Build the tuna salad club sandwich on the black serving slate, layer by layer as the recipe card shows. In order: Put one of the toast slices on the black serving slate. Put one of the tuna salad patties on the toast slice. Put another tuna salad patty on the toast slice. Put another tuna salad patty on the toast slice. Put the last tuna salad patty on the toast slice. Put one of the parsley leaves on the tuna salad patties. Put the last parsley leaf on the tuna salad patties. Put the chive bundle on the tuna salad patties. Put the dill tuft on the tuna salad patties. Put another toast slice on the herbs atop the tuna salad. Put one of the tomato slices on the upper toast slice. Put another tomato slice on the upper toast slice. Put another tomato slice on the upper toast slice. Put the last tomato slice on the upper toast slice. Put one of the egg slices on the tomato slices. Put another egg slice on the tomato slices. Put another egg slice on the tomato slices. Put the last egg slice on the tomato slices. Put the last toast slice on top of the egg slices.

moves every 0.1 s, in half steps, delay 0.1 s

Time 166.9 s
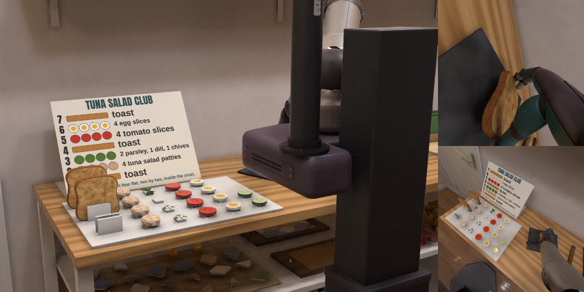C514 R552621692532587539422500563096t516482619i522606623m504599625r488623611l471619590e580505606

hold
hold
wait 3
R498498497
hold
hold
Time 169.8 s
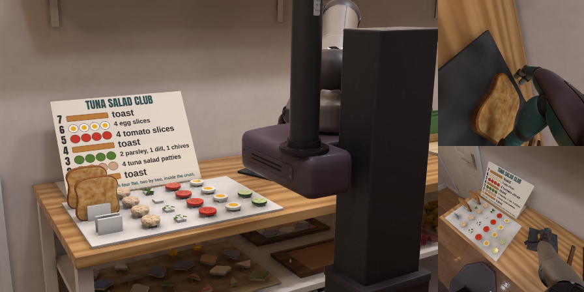C514 R550623691531587539422500563096t513472614i521617617m502615620r487630605l469625584e578506607

R503448498502500499500t502502501r500493506l501496505
R503468498m501500500r500493506l501496504
Rr500495504l501496504
hold
hold
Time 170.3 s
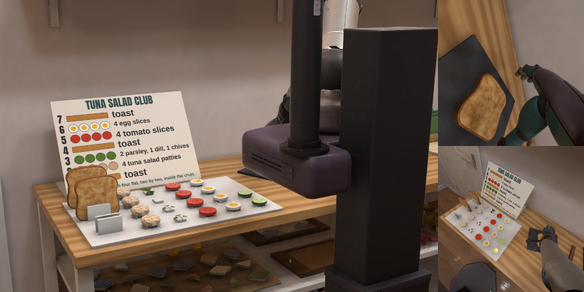C514 R551615691532586540422500563096t515473614i521620616m504621616r488622612l471619590e578499604

hold
Rt501502501i499498501m500492502r500498501
Rt502505504i497494504m500469502r499481504l501492506
Rt502509506i495489507m501435482r500438494l503459515
Rt499512507i495489507m502437462r502427467l506430496
Rt500509505m501463463r503449452l506435465
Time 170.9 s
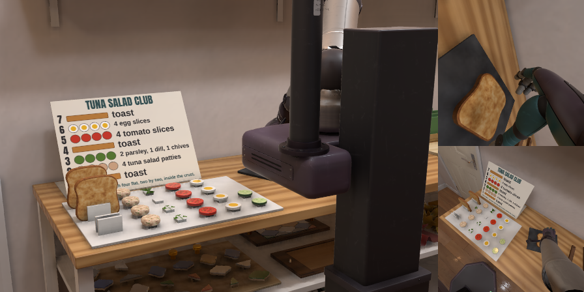C514 R551615691532586539422500563094t516480620i517612621m505566608r487573613l473588606e578499604

Rt499505502m501489479r502482466l505468455
Rt500502501l501493476
Rm500499495l501500494
R500494496t500506501i500495501r500500495l501500497
R496472493t500513501i500488501
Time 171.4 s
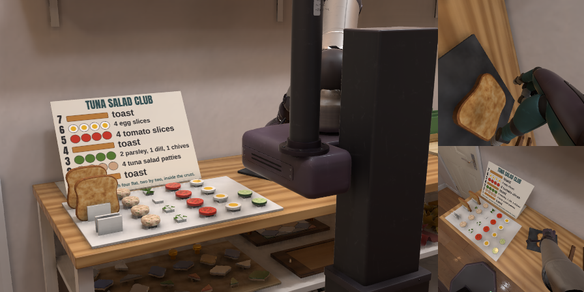C514 R551615691532586539422500563070t515488623i515602625m506544575r490540569l479538562e578499604

R489448486498502501500t500515501i500488500
R461440463495506503500i500491499
R434448437491510505500
R411466416491514508500t500504498i500495500e401432471
R405482408491516508500t500503500i500491500m500500499l500501499e394442471
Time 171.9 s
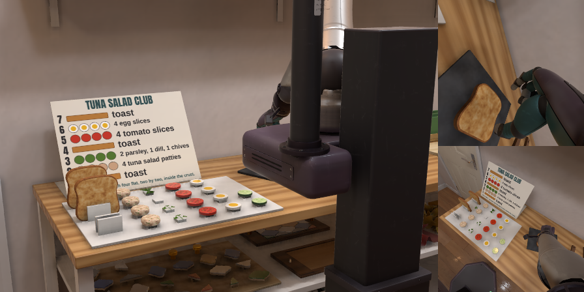C514 R544606685531588536424500566047t515504624i515589625m506544575r490540566l479539560e572490601

R404498404489518509500t500516500i501479499m500500497r500500497l500500498
R405506401489518509500t500502500i500501500m500499500r501500500l500501500
R406510398490518511500m500500501r500500501l500500501
R406510396490518511500
R409508392490518511500
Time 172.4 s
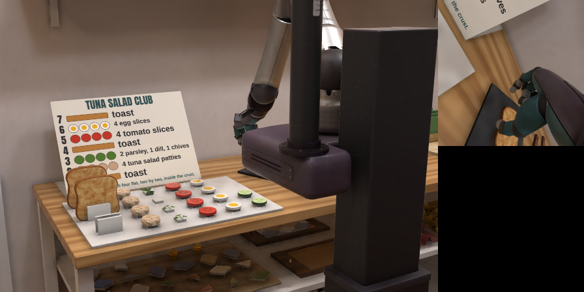C514 R524606665528592526433500574039t515510624i515584625m506544574r490540566l479539560e551480595

R410508386490516511500
R412506385492516510500
R413506384492516510500e424484455
R418504384492516510500e428486455
R419506383491516512500e435490455
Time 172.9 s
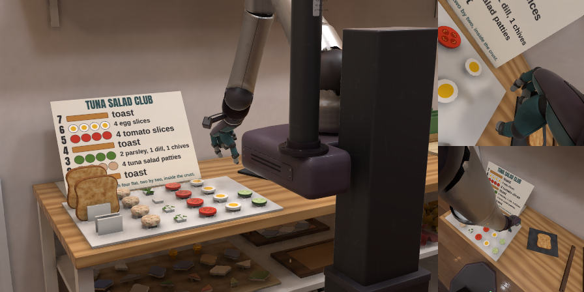C514 R505608641524596517443500582041t515509624i515585625m506544574r490540566l478539560e532476586

R422508383493516511500e435492455
R423508385493516511500
R425506384493516511500
R427506383493516511500
R427506380493516511500
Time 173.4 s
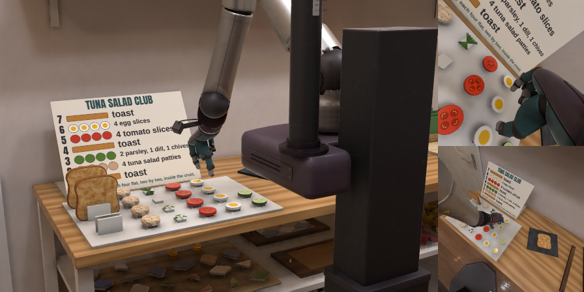C514 R486610615516598509453500588041t515509624i515585625m506544574r490540566l478539560e517474575

R427510380493516511500
R427510376494516513500
R428510373494516513500
R427506371494516513500
R427506371496516512500e450520460
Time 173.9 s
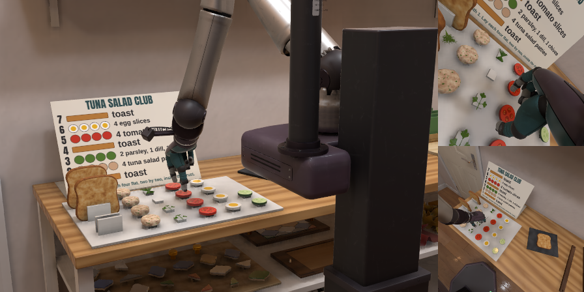C514 R472612592509600504463500593041t515509624i515585625m506544574r490540566l478539560e508476568

R430512377496516512500e448528464
R438518386496514512500e446534465
R451524408496512509500
R465524430497508507500
R481518460
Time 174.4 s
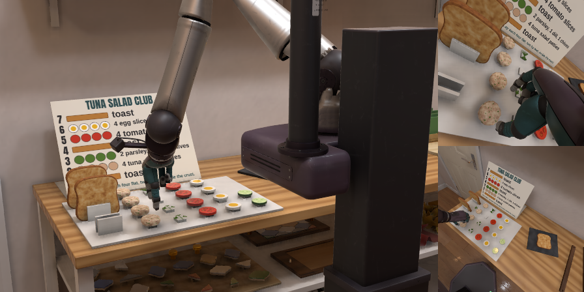C514 R457616568501600500473500596041t515509624i515585625m506544574r490540566l478539560e496482559

R490508480499502503500
R499502494
hold
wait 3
R505498501
hold
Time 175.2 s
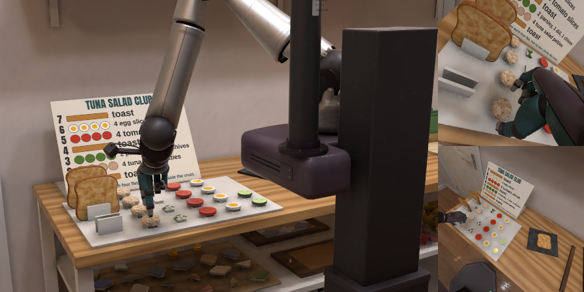C514 R456617565500600500474500597041t515509624i515585625m506544574r490540566l478539560e494484558

hold
hold
hold
R507518500
R509536504
R511546503
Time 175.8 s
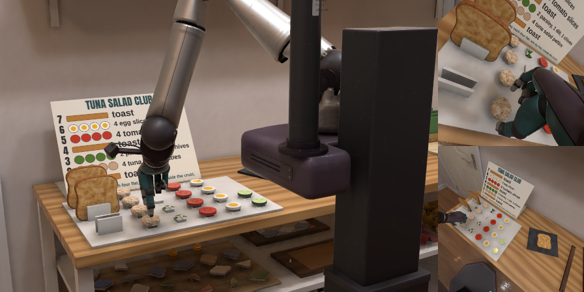C514 R456618566500600500474500597041t515509624i515585625m506544574r490540566l478539560e493485559

R510542501
R507526500
R504512500
hold
hold
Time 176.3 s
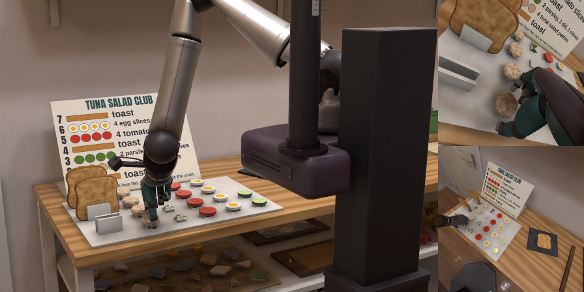C514 R458625566500600500474500597041t515509624i515585625m506544574r490540566l478539560e490490559

hold
Rt500513500i500487500
R501498502
Rt500507500i500493500
Rt500504499i500497499m500500499r500500499l500500499
Rt501510498i501490498m500500497r500500497l501500497
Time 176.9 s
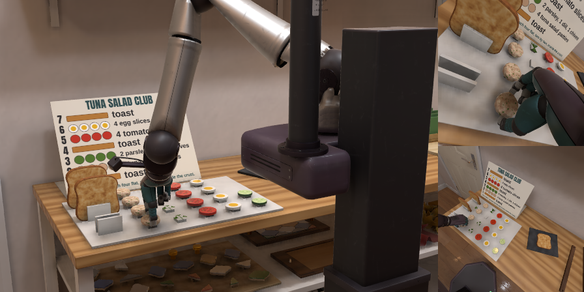C514 R457625566500600500474500597027t515517624i515576625m506544574r490540566l478539560e490490560

Rt501516497i502484497
Rm500500497r500500497l501501497
Rt501517497i502483497m500500497r500500497
R503486501i501484497m500500497r500500497l500500498
R506464506m500500497r500500497l500500498
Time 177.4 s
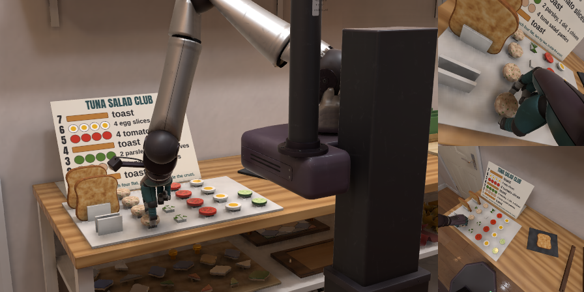C514 R457625567500600500474500597026t515519624i516574625m506544570r490540562l479540556e490490560

R518448526m501500497l500500498
R539446556500502500500m501500497r500501497l500501498
R560458583500504500500
R575472600m500500497r500501498l500501498
R579484607500504500500
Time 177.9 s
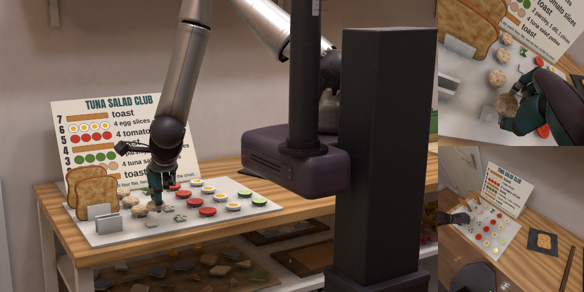C514 R462617574500600500475500597025t515519624i515574625m507544566r490541558l478541553e497482562

R578492609500504500500
R576496610500504500500m500501499r500501499l500501499
R579496611500506500500
R583494613
R584492615500504500500r499502499
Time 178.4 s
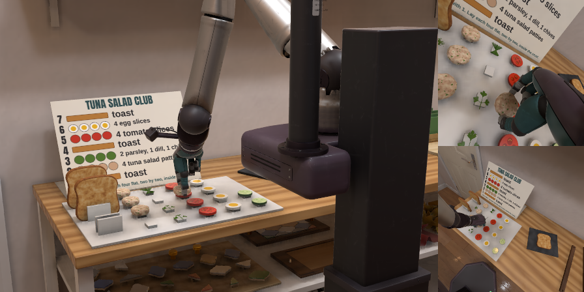C514 R477615596500600500478500597026t515519624i515574625m507545563r490542556l478542551e509478572

R584490615501504502500
R584490615501504502500
R584490615501504502500
R585490617500504500500e572502545
R585492617500504500500e571506544
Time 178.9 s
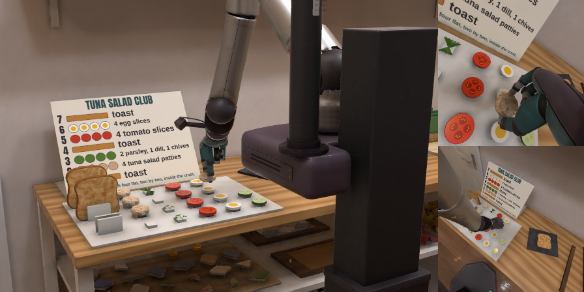C514 R494613620500600500481500598026t515519624i515574625m507545563r490543555l478542551e522477582

R585494617500506500500e568512543
R583496613
R585496612502504499500
R586496611502504499500
R588496610
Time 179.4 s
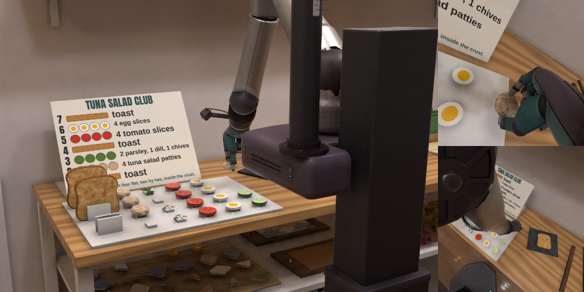C514 R512613647500600500484500599026t515519624i515574625m507545563r490543555l478542551e538479592

R588496610501504502500
R587498609501504502500
R585496610501506502500
R582496612
R579494616502504499500
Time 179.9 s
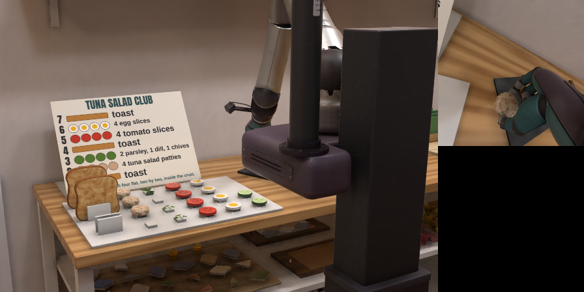C514 R528612667500600500487500599026t515519624i515574625m507545563r490543555l478542551e548484598

R582498619502504499500
R578500617500504500500
R576504610500504500500
R563508593501504502500
R551514569
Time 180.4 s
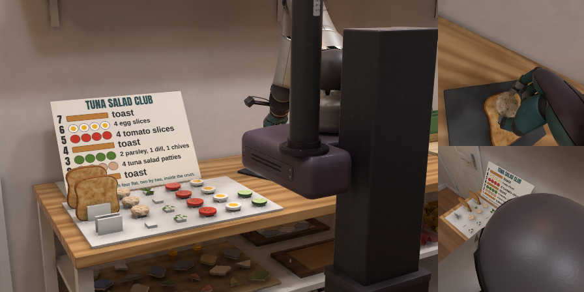C514 R544612691500600499489501599026t515519624i515574625m507545563r490543555l478542551e554495605

R531514544503502501500
R518508522
hold
hold
hold
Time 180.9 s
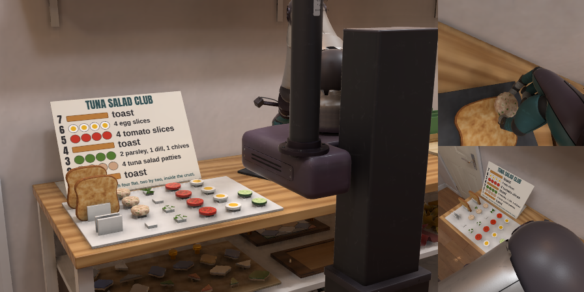C514 R551615701500600500491500600026t515519624i515574625m507545563r490543555l478542551e557503609

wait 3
R498498497
hold
R498498497
hold
hold
R500514496
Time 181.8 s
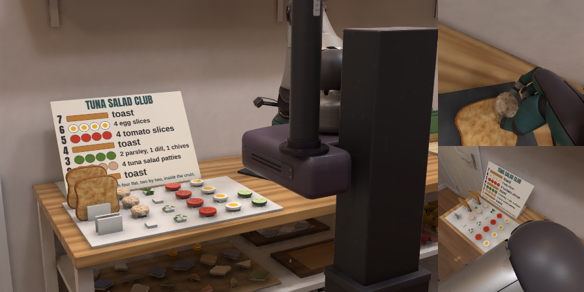C514 R551615701500600500491500600026t515519624i515574625m507545563r490543555l478542551e557503608

R500530496
R500542493499500498500
R501540495
R501526495
hold
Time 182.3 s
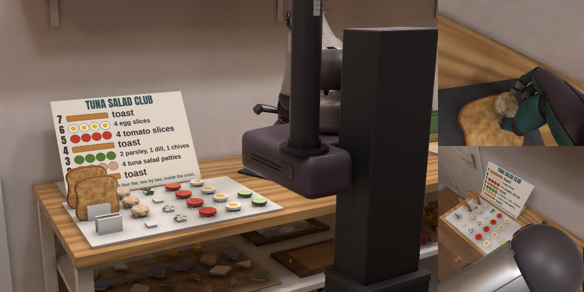C514 R551621701500600500491500600026t515519624i515574625m507545563r490543555l478542551e557507610

R501504497
R501500497
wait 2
R499496498t500509499i501492499
Rt500499500i500499500
R499494498501500502500t500498500i500502500
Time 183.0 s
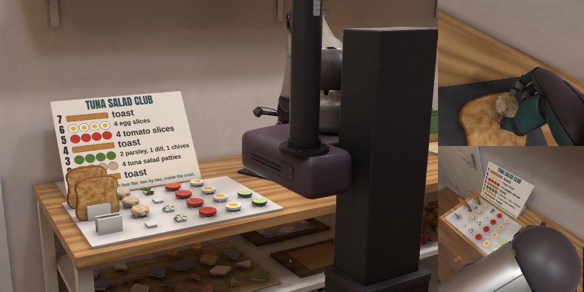C514 R551622701500600500491500600026t515518624i515575625m507545563r490543555l478542551e557508610

Rt500496500i500504500
Rt500494500i500507500m500499503r500499502l500499501
Rm500499507r501496504l501498505
Rt500497500i500503500m500498507r500499505l500499503
Rm500500506r500499503l501499505
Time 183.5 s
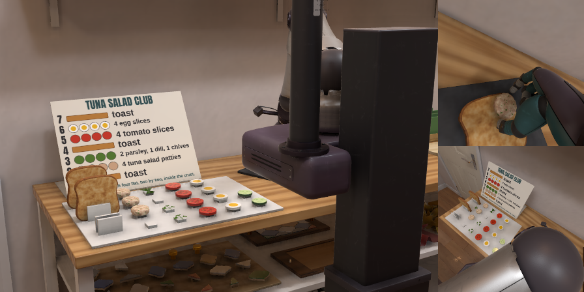C514 R551622701500600500491500600036t515511624i515582625m507543569r490540559l478541554e558508610

R499486498t500497500i500503500m499500505r500501504l500500503
R497460495r500501504l500500502
R479442477500498500500m500500502r500501503l500500502
R451438450500496500500r500500502
R427452423500492500500
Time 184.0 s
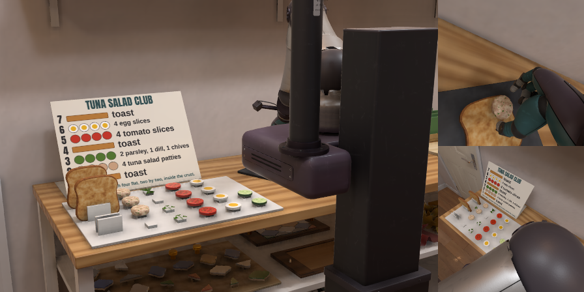C514 R550616699500600500490500600040t515509624i515585625m506543574r490542564l478540558e557504609

R414472405500490500500r500499501l501499501
R412490394499490498500
R408500390500490500500r500499501
R407504386500490500500
R409500385498490501500
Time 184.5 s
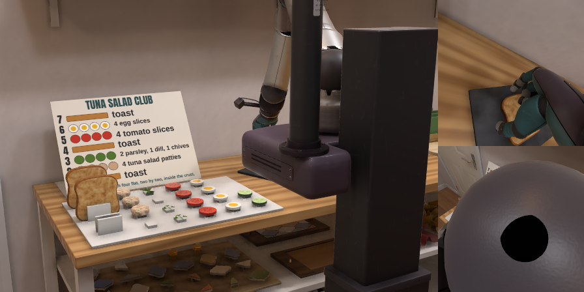C514 R532612680500600501484499599041t515508624i515585625m506543574r490540566l479539559e550490602

R409498385498490501500e456462466
R409494389497490499500e451466466
R407496393499490498500e444472466
R403498395500490500500e434478465
R402502393500490500500e429482464
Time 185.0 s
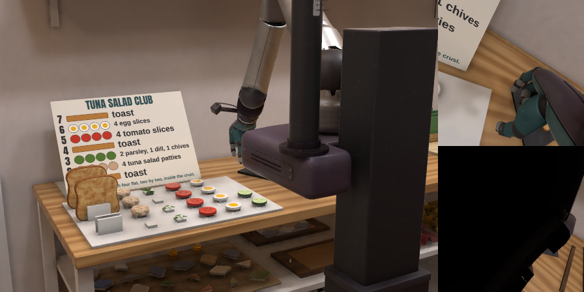C514 R512611657500600500477500597041t515508624i515585625m506543574r490540566l479539559e542482595

R404498392500490500500
R406496388500490500500
R408494390500490500500
R408496390500490500500
R408498394498490501500
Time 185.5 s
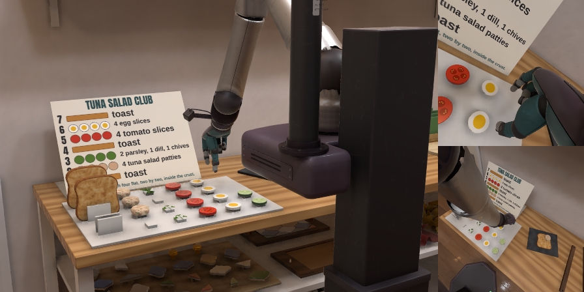C514 R490611633500600501470499595041t515508624i515585625m506543574r490540566l479539559e524477584

R409500392498490501500
R409500392500490500500
R409502389500490500500e432500438
R409504389500490500500e437504438
R412504390500490500500e442506439
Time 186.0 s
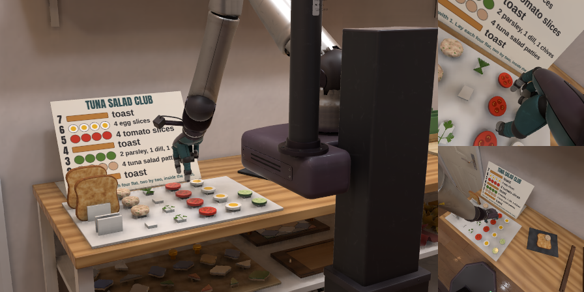C514 R471612611500600500463500593041t515508624i515585625m506543574r490540566l479539559e510477571

R413504391500490500500
R413506391500490500500
R414510393500490500500
R423518404500490500500
R441522426
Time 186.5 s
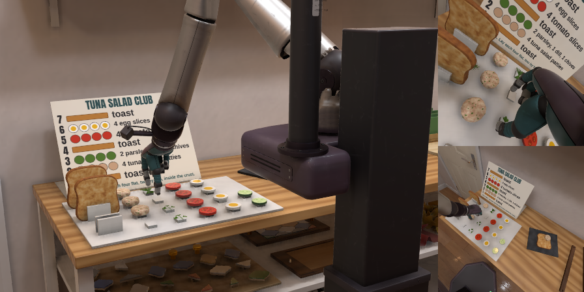C514 R454613591500600500457500590041t515508624i515585625m506543574r490540566l479539559e500478561

R463520455
R484512477498498501500
hold
hold
R502500499500500500500
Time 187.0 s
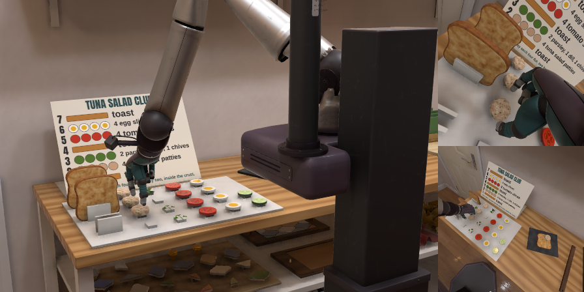C514 R448616583500600500455500589041t515508624i515585625m506543574r490540566l479539559e495482557

hold
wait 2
R504498500
hold
R504508500
R503526501
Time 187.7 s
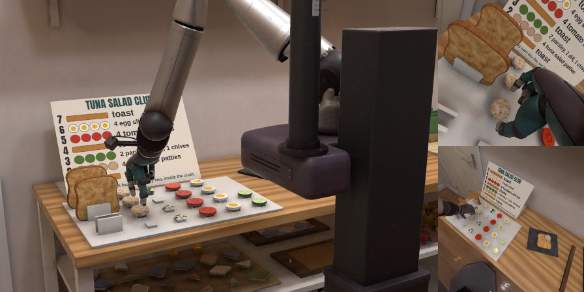C514 R448617583500600500455500589041t515508624i515585625m506543574r490540566l479539559e494482557

R504540502
R505546504
R508536505
hold
hold
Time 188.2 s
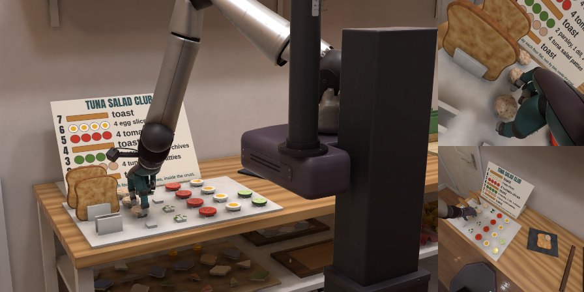C514 R448624584500600500455500589041t515508624i515585625m506543574r490540566l479539559e491489559

hold
R503500498
hold
Rt500506500i500493500
Rt500512500i500487500
Rt500511500i500488500
Rt500508500i500495500
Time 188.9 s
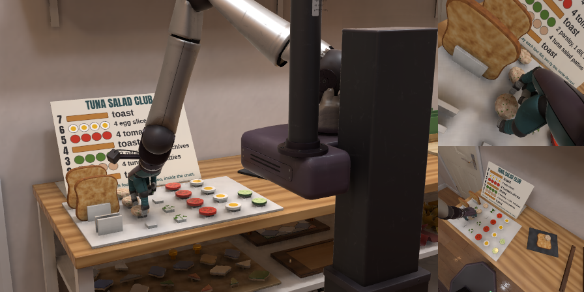C514 R448625584500600500455500589029t515516624i515576625m506543574r490540566l479539559e491489560

Rt500500499i500497500
R503500501t501507499i501490499m500500498r500500498l500500498
Rt501513498i502484497m500500497r500500497
Rt501516497i502484496m500500497r500500497l501500497
Rt501519497i502482496m500500497r500500497
R503486501m500500497r500500497l501501498
R506464506m500500497r500500497l501501498
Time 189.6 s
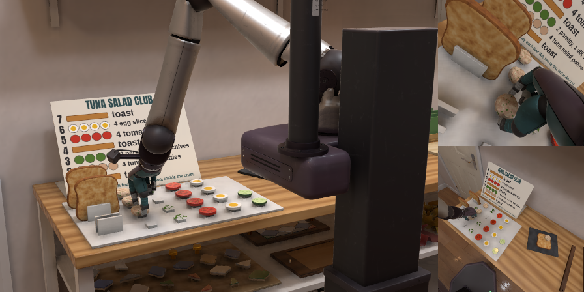C514 R448625584500600500455500589026t515517624i515573625m506543570r490540562l479539556e491489560

R522448524501502502500m500500497r500500497l500500498
R546442552500506500500m500500497l500500498
R571454579500508500500m500500497r500501497l500500498
R586468595500510500500
R593482603500510500500m500501498l500501498
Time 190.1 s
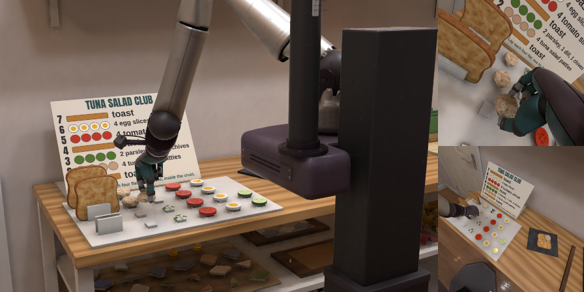C514 R455616593500600500458500591026t515517624i515573625m507544565r490541558l479540553e500480563

R596492608500512500500
R596496608500512500500m500501498r499501499l500501499
R596496608500512500500
R597494605500510500500
R597490602500510500500r500502499
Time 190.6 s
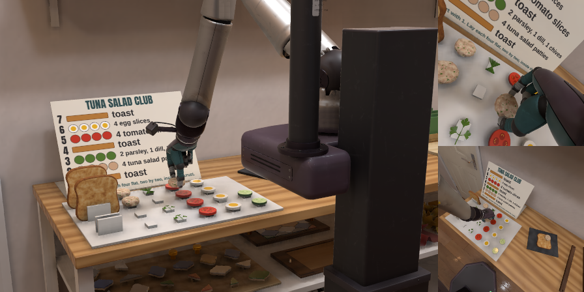C514 R472614613500600500464500593027t515517624i515573625m507545562r490542556l478541551e509479573

R601488600500510500500
R601490600500510500500
R599494601500510500500
R596498603501510502500t500513498i501488498
R594500604501512502500t500509499i501492499
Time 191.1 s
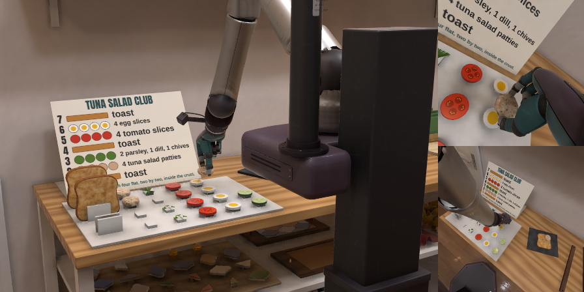C514 R492613634500600500471500596027t515517624i515573625m507545562r490543556l478541551e523479584

R594500604501512502500m500500501
R596498603502512499500r500500501
R596496603502510499500t501509499
R596492603500510500500
R595494606500510500500
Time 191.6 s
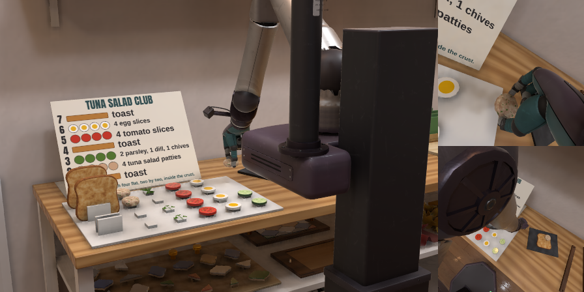C514 R511613656500600500479500598027t515517624i515573626m507545563r490543556l478541551e536482593

R597496605500512500500
R594498604500512500500
R594500602503510501500
R593502600503510501500
R583506587503508501500
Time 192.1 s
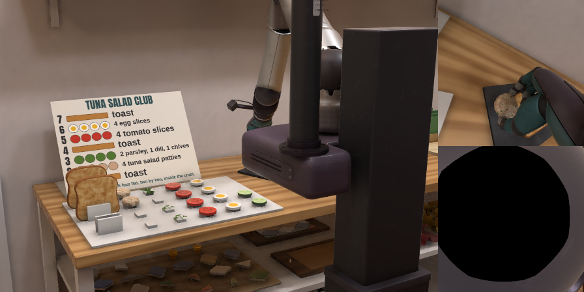C514 R530613677500600499486501599027t515517624i515573626m507545563r490543557l478541551e547489600

R564512567500508500500
R541512541t501510499i501490498
Rt501509499i501491498
R509502506
hold
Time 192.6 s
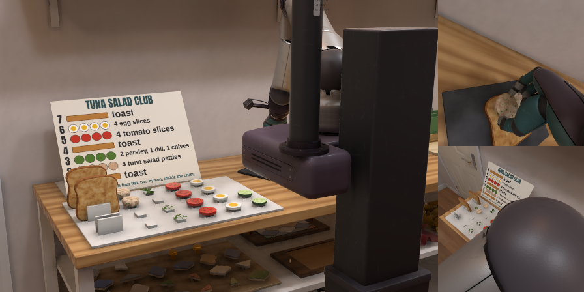C514 R543615691500600499491500600027t515516625i515573625m507545563r490543557l478541551e552496605

Rt500510499
Rt500512498i501489498
R501502497t501515498i502486498r500500499
R499516498t501516497i502485497
R498532497t501514497i501486497
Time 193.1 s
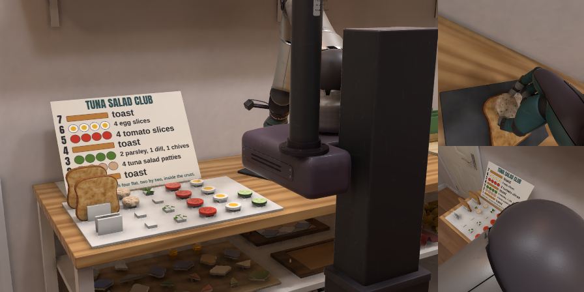C514 R543615691500600500491500600027t515517624i515573625m507545563r490543556l478541551e553497605

R496542498t501508499i501492499m500500499
R498540497
R498528497m500500501
Ri500491498m500500501
hold
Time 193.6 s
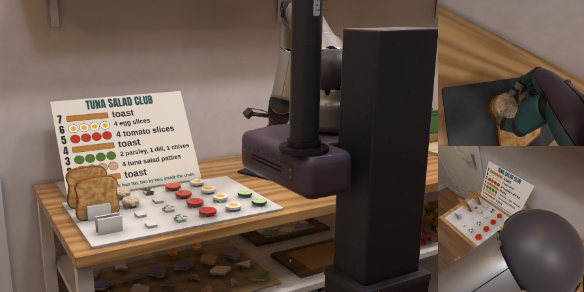C514 R543623691500600500491500600027t515517624i516573626m507545563r490543556l478541551e553502608

hold
R501498497
hold
Rt500505500i501496500
R502494499t499500500i501500500
R502492499t500498500i500502500
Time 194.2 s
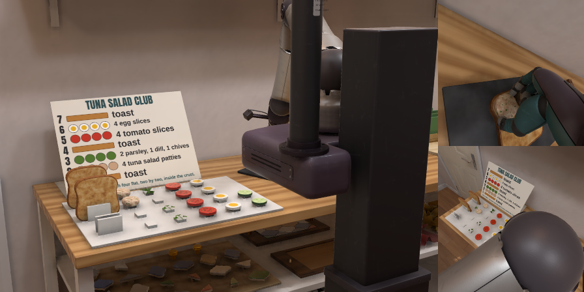C514 R543623691500600500491500600028t515516625i515573625m506545563r490543556l478541551e553502608

Rt500496500i499504500
Rt500494500i499508500m500499503r500499502l500499501
Rt500498500i500506500m500499506r500500504l500498505
Rm500499507r500499504
Ri501501500m500500506r500497504
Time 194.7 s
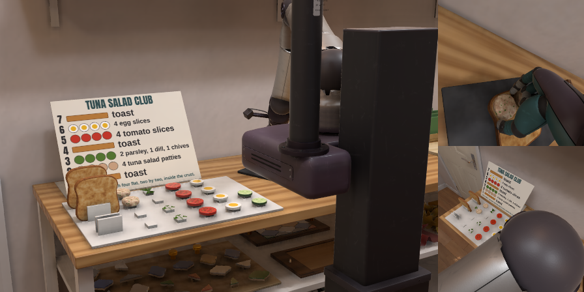C514 R543622691500600500491500600036t515511625i514580626m507544567r490542558l478540553e553502608

R501494497t500497500i500504500m500500504r500498504l501500502
R499474494i500504500m500500503r500499505
R490452487500498500500l501500502
R466440467500492500500l500500502
R440444443500486500500
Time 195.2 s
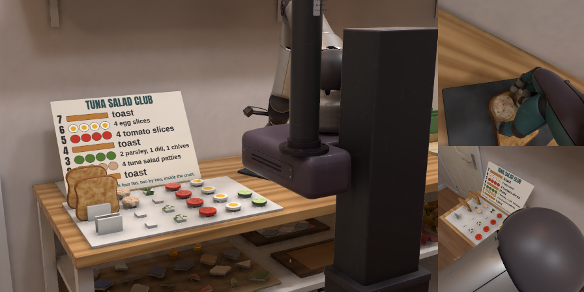C514 R542619690500600500491500600040t515509625i515585626m506543574r490540565l479539557e553499607

R416462423500482500500l500500502
R400480413500480500500
R396492413500478500500
R394498414500476500500
R398500410500476500500
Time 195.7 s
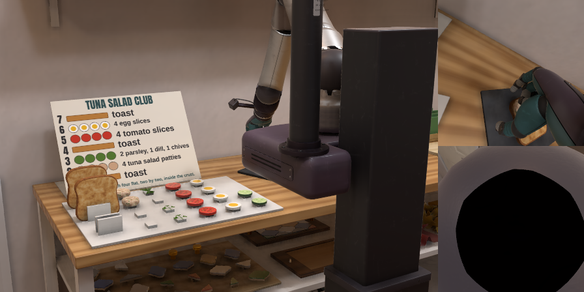C514 R524612675500600500477500597041t515508625i515585626m506543574r490540566l479539560e547487599

R400502404500478500500e470480481
R401504403500478500500e468484482
R401504406500478500500e464488482
R402502408500476500500e455490480
R401498410498476501500
